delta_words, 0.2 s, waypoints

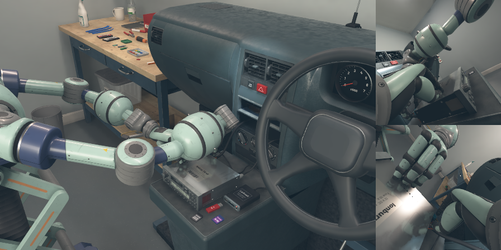R 63 665 1009, 20 96 20, -63 -3 77, 10, tips 15 29 124, 15 64 126, 7 43 74, -10 40 66. L -41 650 930, 51 78 -36, -63 62 46, 0, tips 14 -48 121, 22 -53 126, 4 -52 126, -12 -47 122. Camera 713, -1 49 87, 100 2 0

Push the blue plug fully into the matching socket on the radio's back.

R right 1 down 2 tipaway 0 close 1t500500500i500500500m500500500r500501500 L down 11 near 1 tipleft 1t501500500i498510496m500504498r500500500
